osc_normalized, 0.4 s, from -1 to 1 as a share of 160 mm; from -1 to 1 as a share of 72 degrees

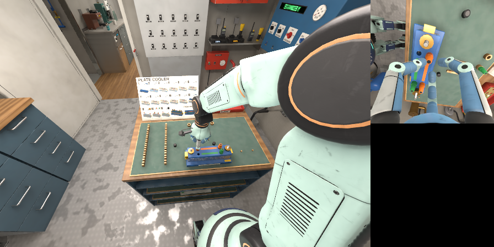R 382 108 142, 0 1 -100, 96 -27 0, 28, tips 0 -22 146, 19 11 146, -19 11 146. Base. Head -5 49. Camera 45 204 680, 66 -5 -75, -8 -100 0

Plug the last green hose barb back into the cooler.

[0.486, -0.067, 0.028, -0.005, 0.000, 0.074, 0.61, 0.000, 0.000, 0.000, 0.000, 0.000, 0.000, 0.000, 0.000, 0.000, 0.000, 0.000, 0.000, 0.000, 0.000]
